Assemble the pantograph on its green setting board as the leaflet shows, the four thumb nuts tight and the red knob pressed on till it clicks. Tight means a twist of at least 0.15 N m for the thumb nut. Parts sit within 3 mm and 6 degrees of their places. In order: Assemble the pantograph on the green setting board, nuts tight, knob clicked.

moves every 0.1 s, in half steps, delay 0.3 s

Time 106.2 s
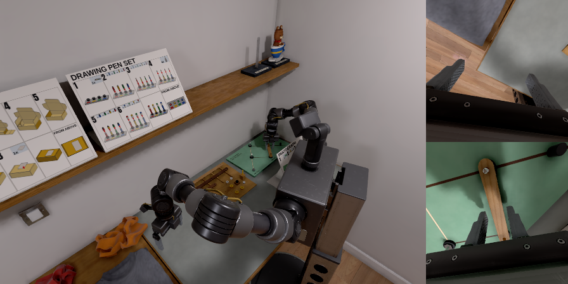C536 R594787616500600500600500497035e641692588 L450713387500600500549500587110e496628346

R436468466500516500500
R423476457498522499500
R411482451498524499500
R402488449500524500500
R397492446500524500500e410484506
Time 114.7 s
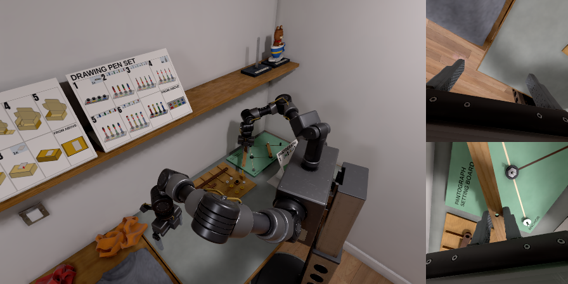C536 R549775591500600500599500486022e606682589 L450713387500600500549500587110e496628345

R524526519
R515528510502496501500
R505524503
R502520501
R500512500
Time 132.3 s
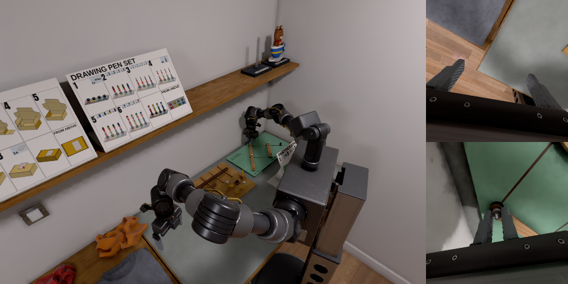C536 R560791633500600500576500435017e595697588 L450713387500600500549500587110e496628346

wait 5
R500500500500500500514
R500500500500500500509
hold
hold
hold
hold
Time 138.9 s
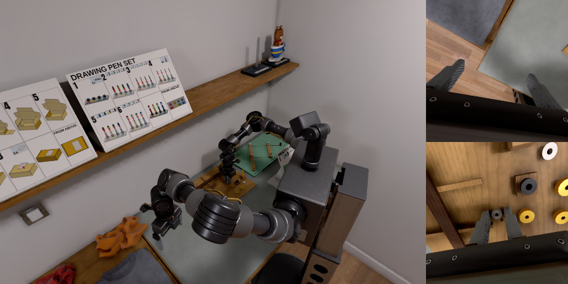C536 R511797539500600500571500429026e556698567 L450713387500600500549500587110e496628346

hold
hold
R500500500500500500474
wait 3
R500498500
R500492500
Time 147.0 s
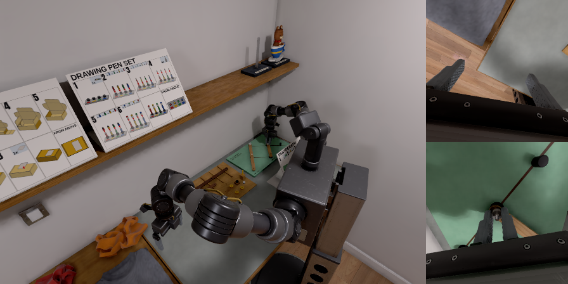C536 R595791633500600500576500435016e629694590 L450713387500600500549500587110e496628345

R500500500500500500510
hold
hold
hold
hold
R501494498
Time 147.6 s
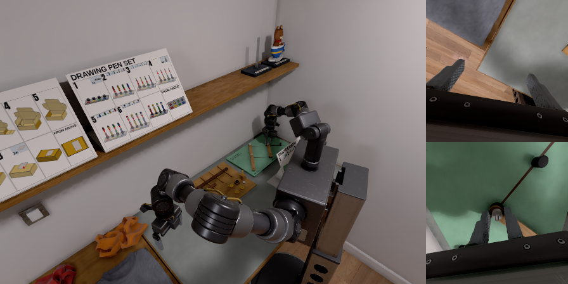C536 R595791633500600500576500435026e629694590 L450713387500600500549500587110e496628346

R501488498
R501478498
R497470496500498500500
R491460487500494500500
R484456474500488500500
R475456456500482500500
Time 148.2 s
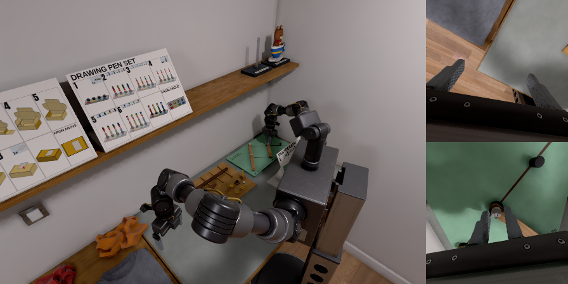C536 R595787633500600500576500435026e631693590 L450713387500600500549500587110e496628346

R466462443500478500500
R459470430500472500500
R455476424498468499500
R453484420498464499500
R453490420498462499500
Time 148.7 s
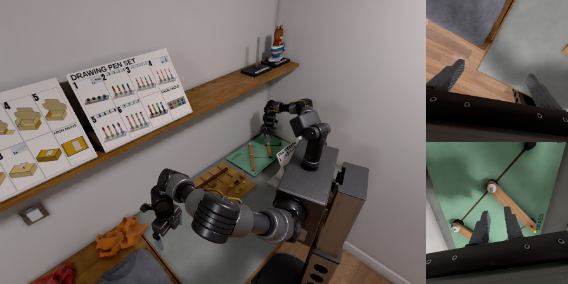C536 R589778622500600501585500448026e635690589 L450713387500600500549500587110e496628346

R453496419499460502500
R453500419499460502500
R455502420497460501500
R453500419498460499500e460490505
R453500420498460499500
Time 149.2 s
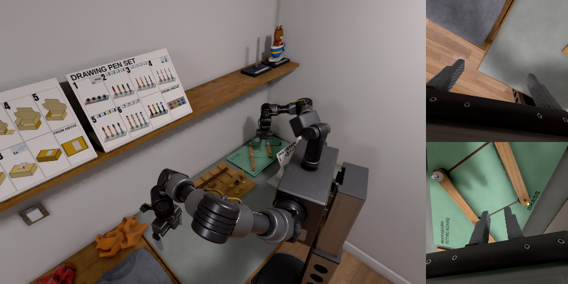C536 R577775603500600501597500478026e633689590 L450713387500600500549500587110e496628346

R453500420500460500500
R457500420500460500500
R457500420500460500500
R457500420497460501500e436488497
R455500420497460501500
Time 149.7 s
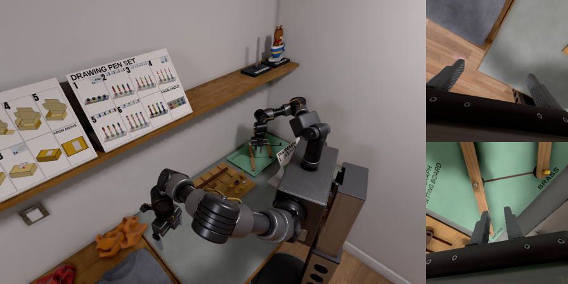C536 R566776583500600501599500512026e622687591 L450713387500600500549500587110e496628346

R455498420498460499500
R455498420500460500500
R455500420500460500500e416488485
R454502417499460502500e411478478
R454502421500462500500
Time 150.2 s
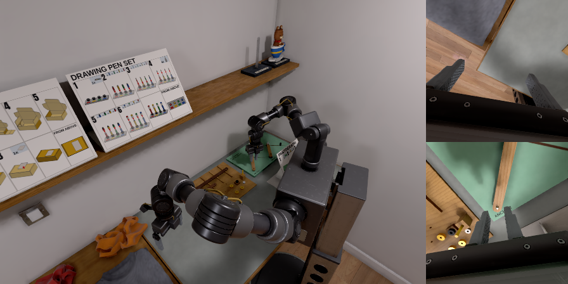C536 R555775564500600500590499544026e605685589 L450713387500600500549500587110e496628346

R455504424498462499500
R459510430498468499500
R465516440500474500500e428504471
R471524454499482502500
R478530467499490502500
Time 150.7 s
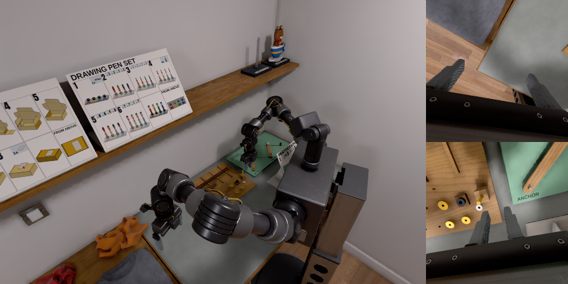C536 R544777545501600500571499570026e583682583 L450713387500600500549500587110e497628346

R487536480500496500500
R492536489
R497534496
R498526499
R502518501
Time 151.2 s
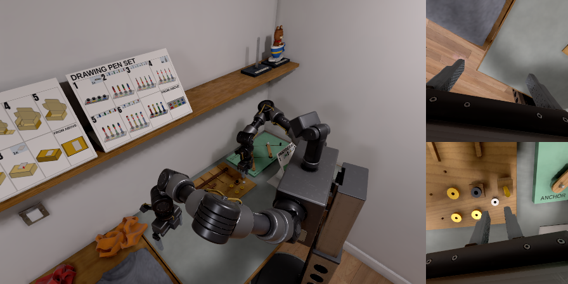C536 R539784537500600501565499576026e573687579 L450713387500600500549500587110e496628346

R503512499
hold
hold
hold
hold
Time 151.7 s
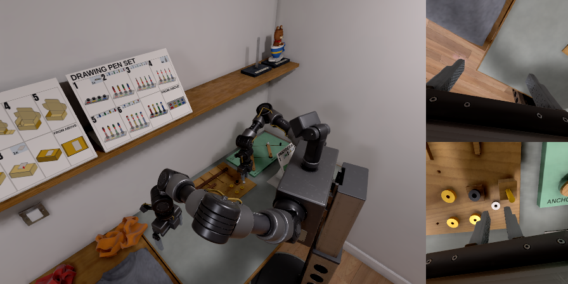C536 R539788537500600501565499576026e572690579 L450713387500600500549500587110e496628346

R500502500
R500504500497500501500
R500506500
R500508500
R498512499
R498512499
R500512500
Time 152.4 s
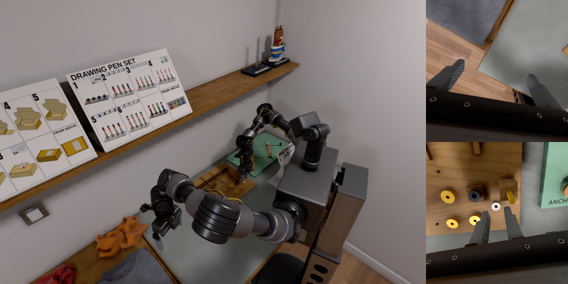C536 R539789537500600499565501576026e573691579 L450713387500600500549500587110e496628346

R500510500
R500512500
R500512500
R500512500
R500510500
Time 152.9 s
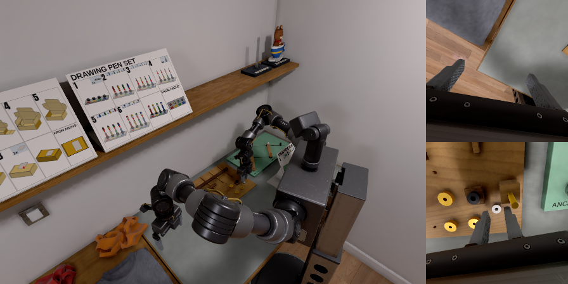C536 R539792537500600499565501576026e572694579 L450713387500600500549500587110e496628346

R500512500
R500512500
R500512500
R500510500
R500508500
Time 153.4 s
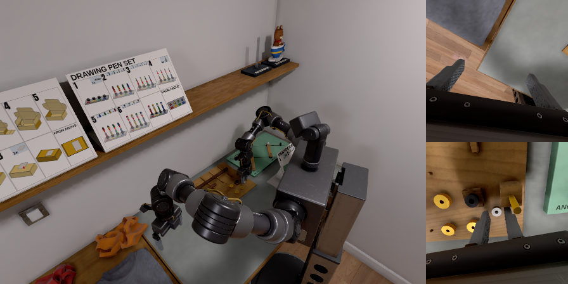C536 R539795537500600499565500576026e572696579 L450713387500600500549500587110e496628346

R500506500
hold
hold
hold
R500500500502500501474
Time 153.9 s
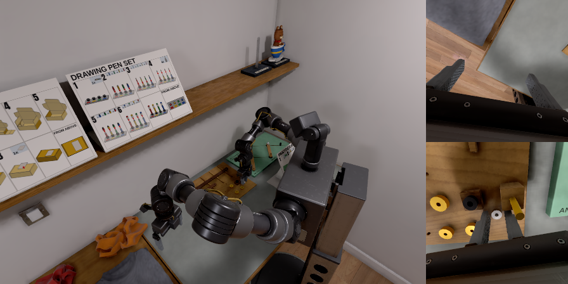C536 R539797537500600499565501576026e572697578 L450713387500600500549500587110e496628346

hold
hold
hold
hold
hold
hold
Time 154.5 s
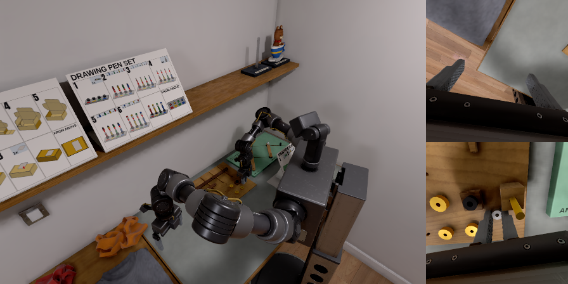C536 R539797537500600500565500576016e572697578 L450713387500600500549500587110e496628346

R500496500
R500490500
R500480500
R500472500e498472499
R500460500
R500452500
R505450503
R509448509501502498500
